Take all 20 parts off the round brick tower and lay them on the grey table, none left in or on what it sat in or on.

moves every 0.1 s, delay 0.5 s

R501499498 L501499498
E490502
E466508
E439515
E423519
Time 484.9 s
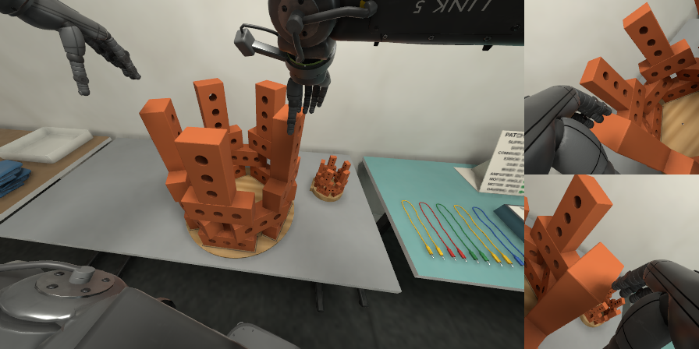C544 R519540334500600500536500593081t513490603i518589604m503589605r489590602l476588586e572498265 L432524338500600500464500407081t513510603i518411604m503410605r489410602l476412586e387516263 E521544

E429518
E453512
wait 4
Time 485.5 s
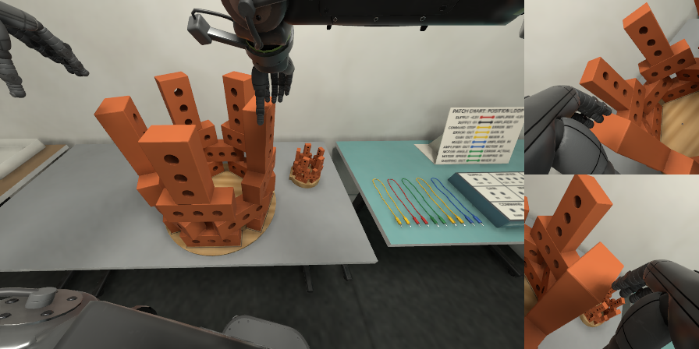C546 R499539336500600500517500599081t513490603i518589604m503589605r489590602l476588586e564497279 L413523324500600500483500401081t513510603i518411604m503410605r489410602l476412586e383515241 E509546

hold
hold
R508492500500502506500e510496495 L502500497503501500500
R516482502499505514500e523491489 L504500495505502499500e498507491
R526469505497509525500e539487481 L506501494509504499500e498511485
R533458508493513534500e548488477 L508501493511506499500e499512481
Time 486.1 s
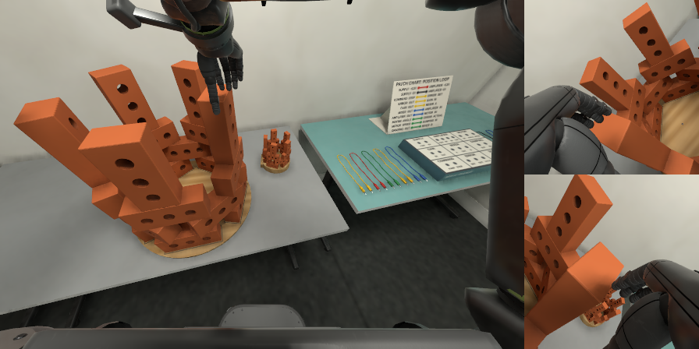C549 R481538335500600500501500600081t513490603i518589604m503589605r489590602l476588586e555497289 L399522309500600500499500400081t513510603i518411604m503410605r489410602l476412586e383514222 E500549

R534452509490515541500e553497482 L509502493513507499500e498516480
R531449510486516545500e552508491 L509503494514508498500e495522482
R525451511483516546500e547519501 L508503496515508498500e493527485
R522454511480516546500 L507504497515508498500e493529488
R518457511477516545500 L508504498515508498500e494529489
R517459510475515545500 L508503497515508498500e494530491
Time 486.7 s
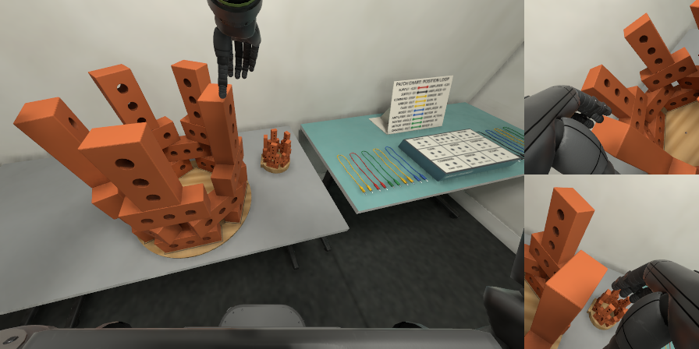C549 R487530336477597498509505600081t513490603i518589604m503590605r489590602l476588586e566493283 L400523308502600508495509400081t513510603i518411604m503410605r489410602l476412586e382517218 E500549

R515462510474514544500 L509502497515509499500e495528491
R515464511473514543500 L509503497515509499500e497526491
R514467512472513542500 L509503499514509499500e499521490
R514470514470513542500 L509504500514509499500
R514472514470512542500 L508503501514509499500
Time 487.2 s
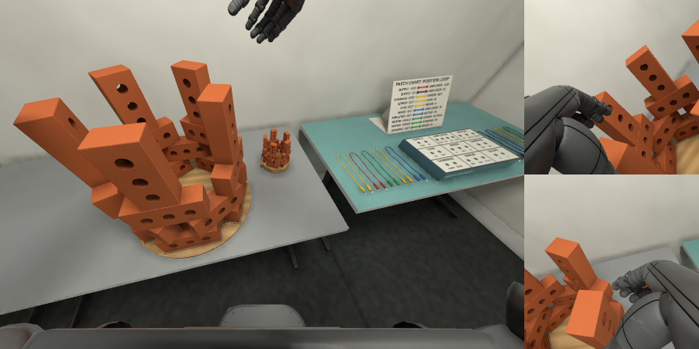C549 R495509341421560490518539590081t513490603i518589604m503590605r489590602l476588586e585499282 L403524307507595529485530406081t513510603i518411604m503410605r489410602l476412586e379528211 E500549

R514475515469512541500 L508503501515509499500
R515477516469511541500 L509503502515509499500
R515480516468511541500 L509503503515509500500
R516482517468510541500 L509503505514509500500
R517485517468510540500 L509503507514510501500
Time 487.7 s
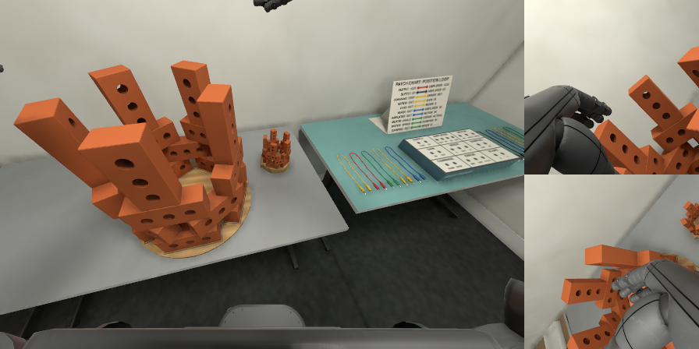C549 R500492346400498498497577564081t513490603i518589604m503590605r489590602l476588586e594507284 L406525307514587548474550417081t513510603i518411604m503410605r489410602l476412586e378539207 E500549

R519488518468509540500 L510503508513510501500
R520491518467509540500 L511502510513511502500
R521493518467509541500 L512502512513511502500
R523495518468508541500 L513501515513512503500
R524498519469508541500 L514501518512512504500
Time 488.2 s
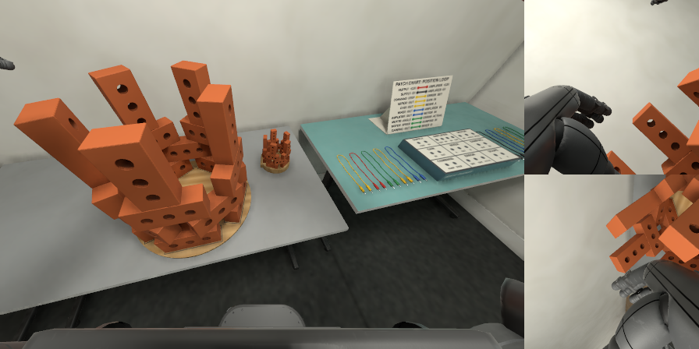C549 R507480355420447528454584529081t513490603i518589604m503590605r489590602l476588586e599514285 L410527309522574563464567434081t513510603i518411604m503410605r489410602l476412586e378547205 E500549

R525501519469508541500 L516500521511512505500
R527504519469509541500e499499499 L519499525510513506500
R528507519469509541500e499500501 L522498528508513507500
R529510519469509542500e499502502 L527496530506513510500
R530513519470509542500 L532495532504511512500
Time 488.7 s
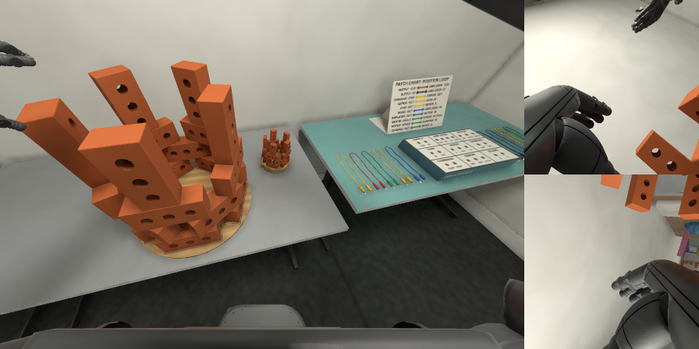C549 R518476365469435570411545503081t513490603i518589604m503590605r489590602l476588586e602515283 L415527315532560573452577457081t513510603i518411604m503410605r489410602l476412586e375555213 E500549

R531516518471510543500 L537494531502510514500
R532519517471510543500 L540494529500508515500
R532521516472510543500 L543493525499506515500
R533524516473511543500e498505505 L546493521498504516500
R533526515473512544500 L548493517498503516500
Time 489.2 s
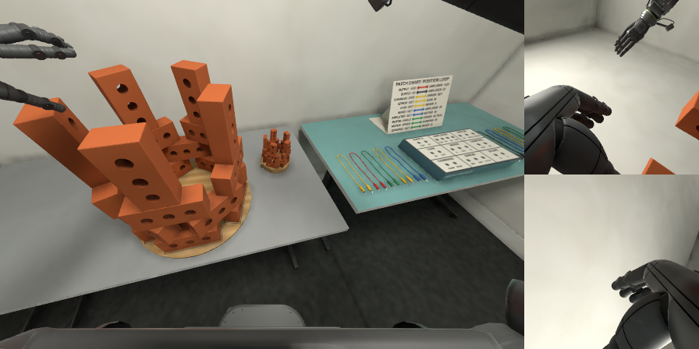C549 R529478374508463593400493506081t513490603i518589604m503590605r489590602l476588586e602515283 L423527326540555573440576476081t513510603i518411604m503410605r489410602l476412586e372554226 E500549

R534529514474513544500 L550493514498501517500
R533532513475513544500 L551494509499499517500e518472543
R533534512476514544500 L552494506499498517500e521467539
R533536511476515545500 L552495502499497517500
R532536509477516545500 L553496500499496517500
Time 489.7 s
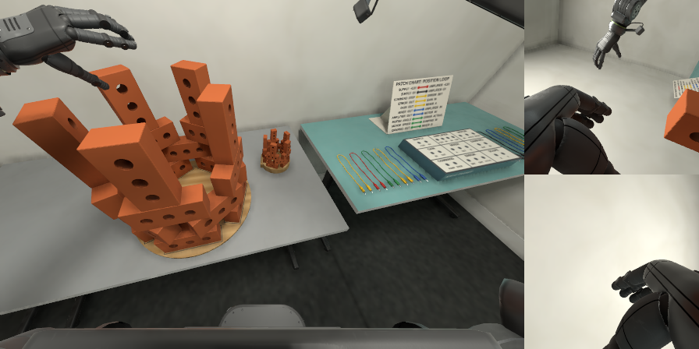C549 R543489382528517594425443533081t513490603i518589604m503590605r489590602l476588586e601517285 L439525338536563569422561484081t513510603i518411604m503410605r489410602l476412586e373545249 E500549

R530537508478516545500e500511506 L553497497500496517500
R528537507479516545500 L553497495500495516500
R527535506480517545500 L552497493501495516500e540460527
R525530506481517545500 L551497492501494516500e544459524
R523521507482515545500 L550498491502494516500e547460521
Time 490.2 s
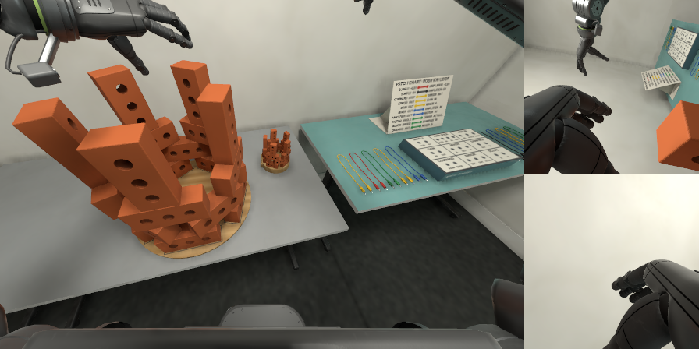C549 R556504387517566574480429568081t513490603i518589604m503590605r489590602l476588586e601521287 L460523342519572567410539483081t513510603i518411604m503410605r489410602l476412586e381533267 E500549

R520512508485512543500 L546499490502495515500e547464518
R515500509489508536500 L539499490501496512500
R511492509493505528500 L529500492501497509500
R505490505497502516500 L516500494501498505500
R501494502499501508500 L506499496501499502500
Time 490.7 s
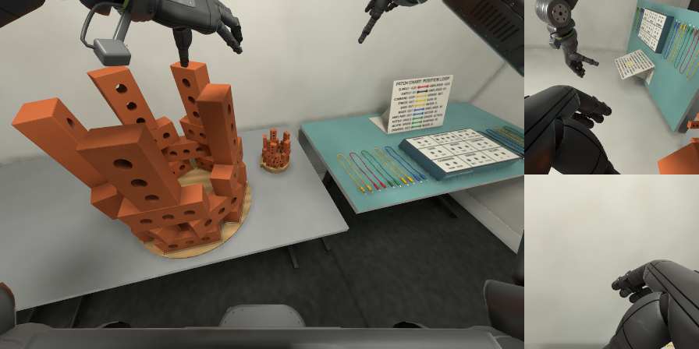C549 R567520390479584550538460583081t513490603i518589604m503590605r489590602l476588586e602526289 L481522341496574567404516476081t513510603i518411604m503410605r489410602l476412586e396516279 E500549

hold
hold
hold
hold
hold
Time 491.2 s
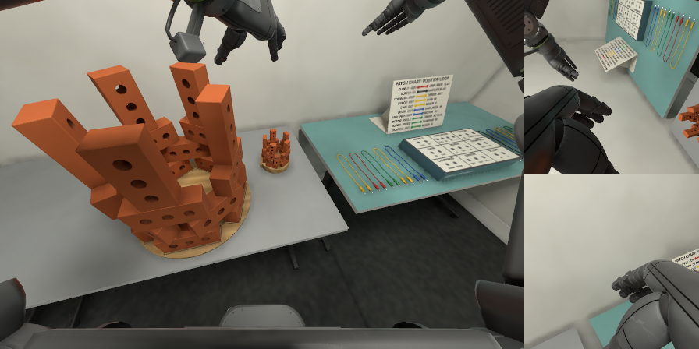C549 R572522394444572541558499581081t513490603i518589604m503590605r489590602l476588586e598528292 L496523338479571567405500470081t513510603i518411604m503410605r489410602l476412586e412505285 E500549

hold
R499498497 L498499498
hold
hold
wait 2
B500503501
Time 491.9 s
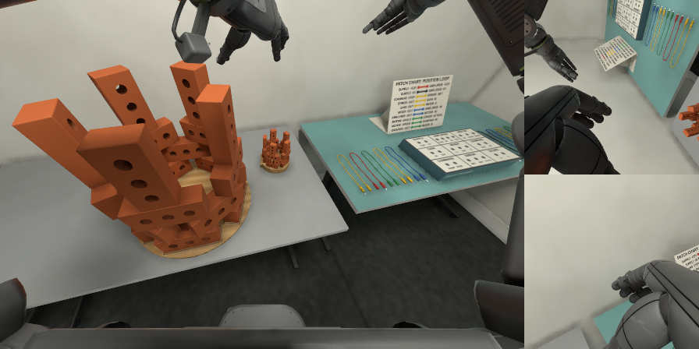C549 R572521394442570542559500581081t513490603i518589604m503590605r489590602l476588586e599529292 L497522338478571567405500470081t513510603i518411604m503410605r489410602l476412586e413504285 E500549

B500510504
B500521508
R494498498500500499500 B500533513
B500544517
B500552520
B500559523
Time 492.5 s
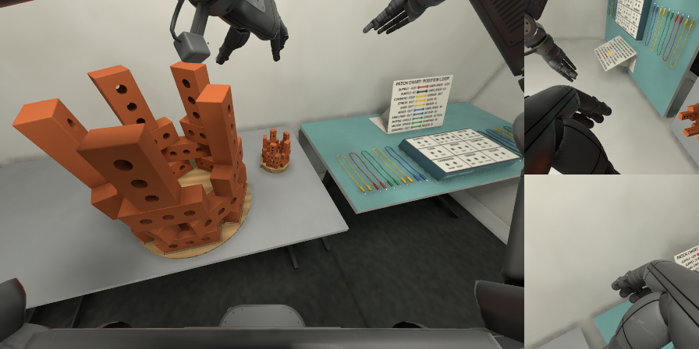C549 R572521394442570542559500581081t513490603i518589604m503590605r489590602l476588586e598529292 L496522338478571567405500470081t513510603i518411604m503410605r489410602l476412586e412504285 E500549

B500564525
R501499498 B500567526
B500568527
B500567526
B499564525
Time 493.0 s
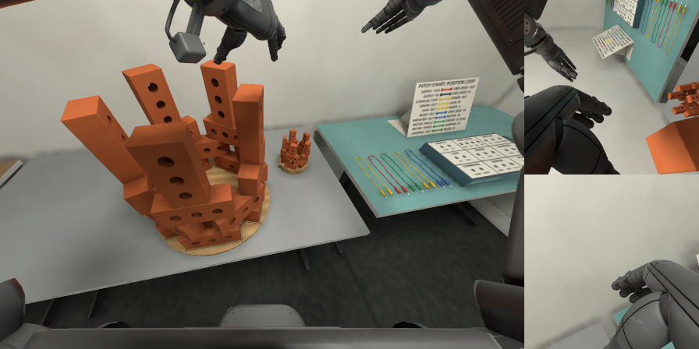C549 R571521394443571541559500581081t513490603i518589604m503590605r489590602l476588586e594528293 L496522338479571567405500469081t513510603i518411604m503410605r489410602l476412586e408505283 E500549

B499558523
B500551520
B501542516
B500532512
B500521508
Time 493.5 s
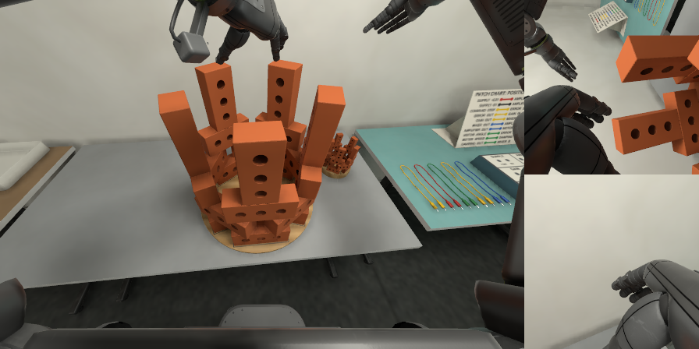C549 R572521394443571542559500581081t513490603i518589604m503590605r489590602l476588586e599528292 L496522337478571567405500470081t513510603i518411604m503410605r489410602l476412586e413504284 E500549

B500510504
hold
hold
hold
hold
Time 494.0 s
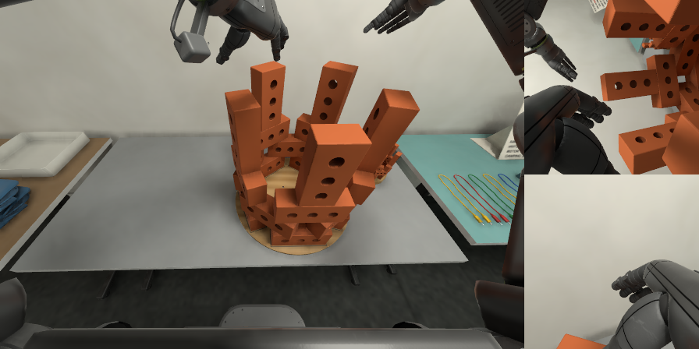C549 R572521394443571542559500581081t513490603i518589604m503590605r489590602l476588586e599528292 L497522337479571567405500470081t513510603i518411604m503410605r489410602l476412586e413504284 E500549

hold
hold
hold
hold
R500511499 L500511498
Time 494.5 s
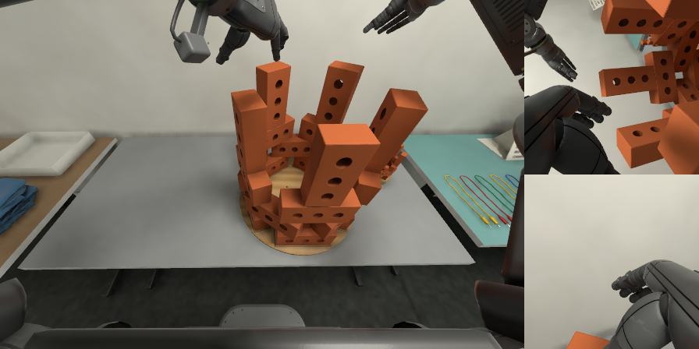C549 R572521394443571542559500581081t513490603i518589604m503590605r489590602l476588586e598528292 L496522337478571567405500470081t513510603i518411604m503410605r489410602l476412586e412504285 E500549

R500523499 L500524498
R500539500 L500540498500499500500
R501548500 L501550499
R500550499 L501552498500499500500e497515510
R500546499t500502501i500498501m500497500r500497500l500498501 L501547498t500498501i500502501m500503500r500503500l500502501
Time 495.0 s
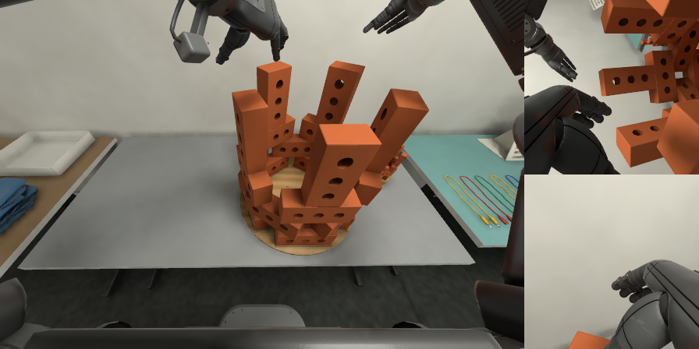C549 R572521394443571542559500581081t513490603i518589604m503590605r489590602l476588586e599528292 L496522338478571567405500470081t513510603i518411604m503410605r489410602l476412586e412504285 E500549

R499535498t500508501i500492501m500492500r500492500l500494503 L499536498t500492501i500508501m500508500r500508500l500506503
R499525498t500511501i500488501m500488500r500488500l500492504 L499526498t500489501i500512501m500512500r500512500l500508504
R499514498t500512500i500488500m500488500r500488500 L498515498t500488500i500512500m500512500r500512500
R499508499t500512500i500489500m500488500r500488500l501494503 L499508498t500488500i500511500m500512500r500512500l500506503
R499503499t500512500i500489500m500488500r500488500l501491502 L499504499t500488500i500511500m500512500r500512500l501509502
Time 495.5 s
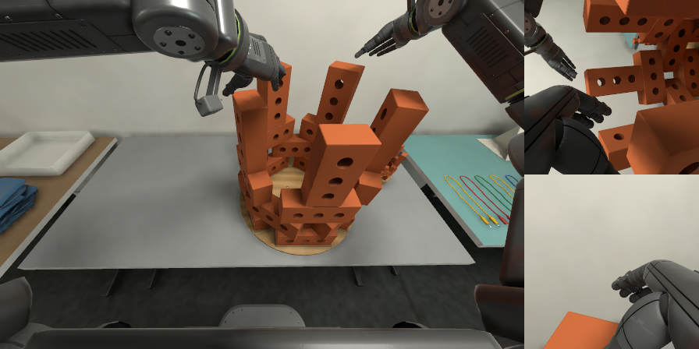C549 R572536394443571542559500581081t513490603i518589604m503590605r489590602l476588586e604537290 L497538337478571567405500469081t513510603i518411604m503410605r489410602l476412586e411509288 E500549

Rm500488500r500488500l500487502 Lt500486500m500512500r500512500l501513502
Rt500512500i500497500m500500499r500499500l500494501 Lt501488500i500503500m500500499r500501500l500506501
R499500499t501531496i499491499m500498499r500499500 L499499499t502470496i500509499m500502499r500502500
R499499499t503546488i499483498m500494498r500497499e499496500 Lt504455488i500518498m500507498r501504499
R499497499t503546486i499478497m500489498 L499497499t504454486i500523497m501512498r501506499
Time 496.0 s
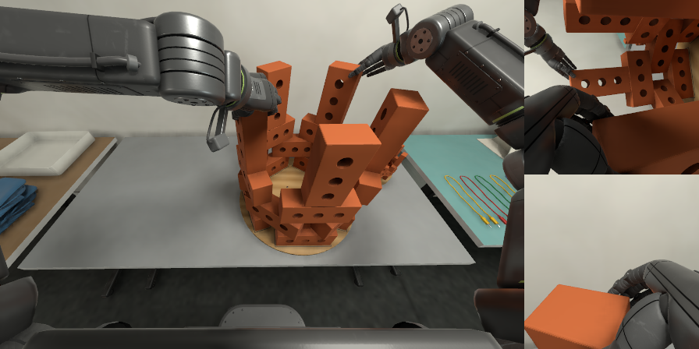C549 R572547394443571542559500581059t513503604i518575605m503575605r490575602l476580590e607542288 L497549337478571567405500468059t513497604i518425605m503425605r490425602l476420590e410513290 E500549

R499491498i500475496m500486498l500498500 L499495499i499525496m501514498l500502500
R500484498500499499500i500474496 L499492499i499526496r500507500
R501474496498498494500t502543486m501485498r501493500 L499487498499499499500
R504465494497496489500 L498483498498498497500
R510459488495495484500 L495479499497496495500
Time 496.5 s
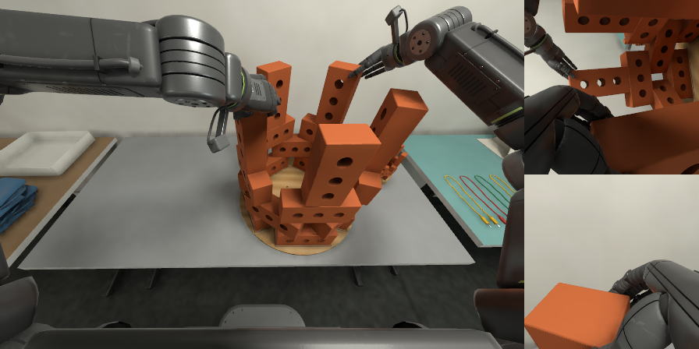C549 R572547394443571542559500581054t514507605i517573605m503574605r489574602l477571592e607542289 L497549337478571567405500468054t512493604i518427605m503426605r489427602l477429592e410513290 E500549

R517458482494494481500 L490477499496495493500
R523461477494494479500 L483477500494494491500e486499489
R528465473493493478500e496471492 L476479500493493490500
R530468471493493478500e498469488 L470484500493492489500
R531469471493493479500e498467485 L467490500493492489500
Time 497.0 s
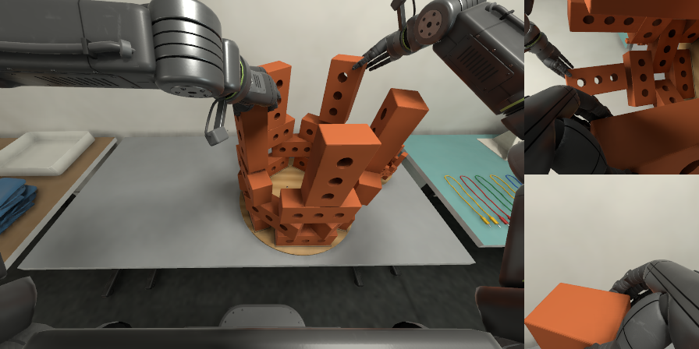C549 R573541393446574539557498582053t514508605i517574605m503574605r489574602l477569592e605537289 L497546337478572566405500468053t514492605i517426605m504426605r489426602l477431592e410512289 E500549

R531470471494493479500e498468484 L465495500493492489500
R531470471493493479500t501543486e496470483 L465497501492492490500
R531471470493494478500e496471483 L465498501492492490500
R531471470493494478500e495472483 L466498501493492490500
R531472470494494478500e495472482 L467499500493493490500
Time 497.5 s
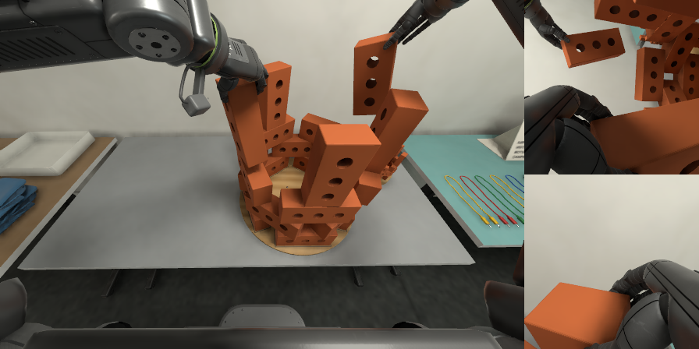C549 R584526384467590527547491588053t514508605i518574605m503574605r490574602l477569592e603526287 L490538337482580558409509459053t514492605i517426605m504426605r489426602l477431592e404512285 E500549

R530473471494494480500e493473481 L470499500494494491500
R526476475494494482500e492477484 L475499499495495492500t501457486
R521481480495496486500e493482488 L481499499496495494500
R512488488497497491500e495489494 L488499499
Re497495498
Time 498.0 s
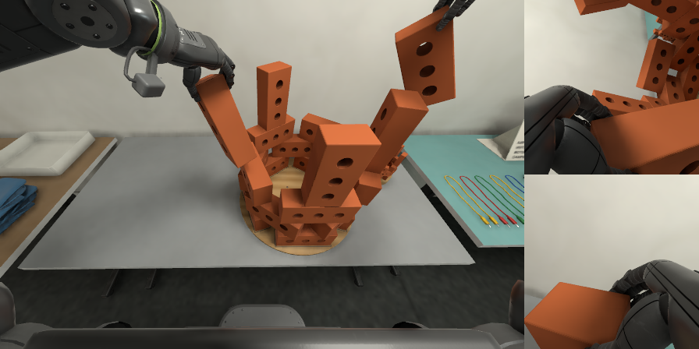C549 R598514372495599516535487593053t514508605i518574605m504574605r490574602l477569592e602513279 L476537338489588546417517447053t514492605i517426605m504426605r489426602l477431592e393518278 E500549

R502498498
hold
L500499499
Rt500543486
B497502500
